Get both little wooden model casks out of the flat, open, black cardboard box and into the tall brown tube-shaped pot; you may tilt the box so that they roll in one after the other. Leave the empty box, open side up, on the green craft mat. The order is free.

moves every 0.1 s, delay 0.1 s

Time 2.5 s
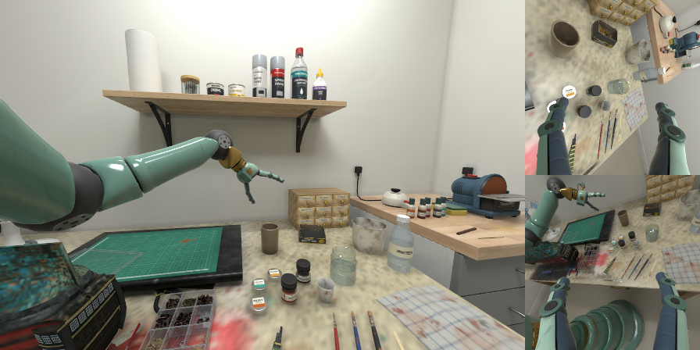C508 R560501273454557569589532533083t500450596i500549597e590521200 L505529366563569535577439483083t500550596i500451597e437515305 E536507

L535529500500503506500e527494514
L531526501503504508500e526492513
L526523502504504509500e526490513
L521519505505503509500e524488512
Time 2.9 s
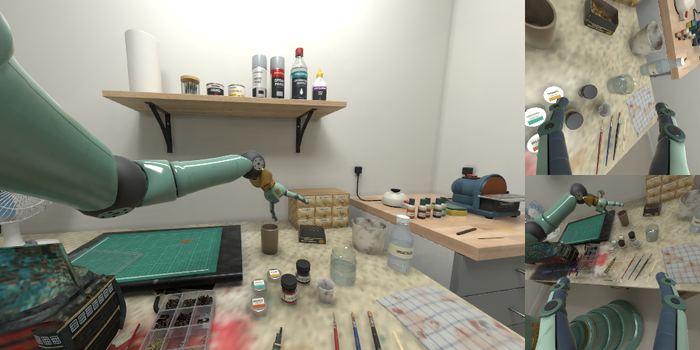C506 R560499273454557568589532533083t500450596i500549597e590519200 L520540367558575532581446479083t500550596i500451597e447510311 E536507

R499499499 L515515507507502509500e523486511
L510511510509502510500e521485509
L506506513510502510500e520484508
L503502515510502510500e519485507
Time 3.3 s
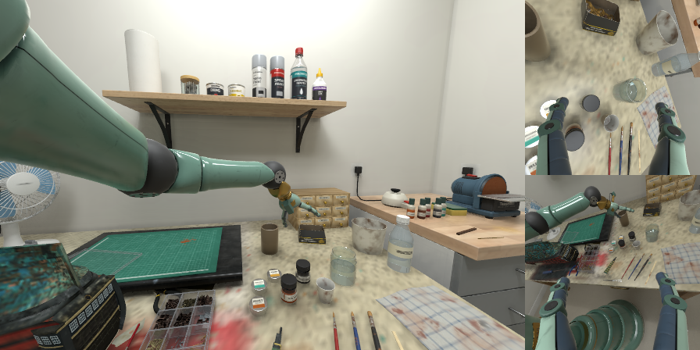C506 R559499273454557568589532533083t500450596i500549597e590519201 L527547371548579538587461471083t500550596i500451597e456504316 E536507

L499499517511501509500e516485506
L496496517511501509500e514485505
L494492518511501508500e513485504
L494489518510501507500e512486503
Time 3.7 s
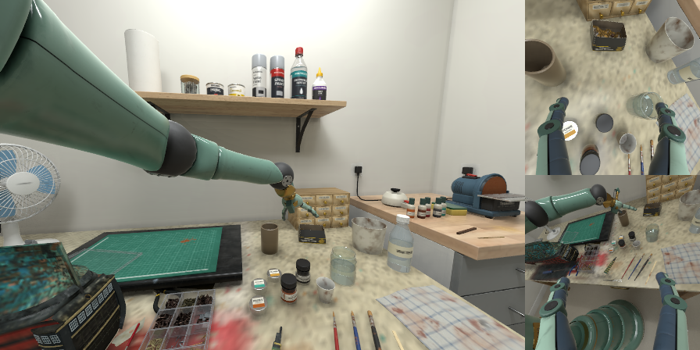C508 R560501273454557569589532533083t500450596i500549597e590521200 L528549378538578549591479464083t500550596i500451597e463499318 E536507

L494488516509500506500e512488503
L493489514508500506500e510490502
L494489512508500505500e508492501
L494490510506500504500e507494501
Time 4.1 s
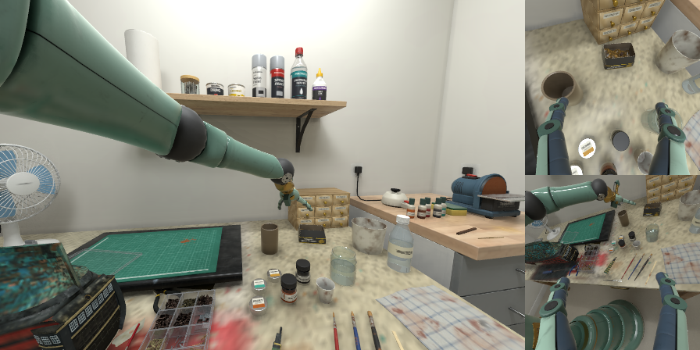C506 R559499273454557568589532533083t500450596i500549597e590519201 L524542387531574559592493461083t500550596i500451597e466491320 E536507

L496491507504500502500e505495500
L497494504503500501500e504497500
L498497501502500501500
hold
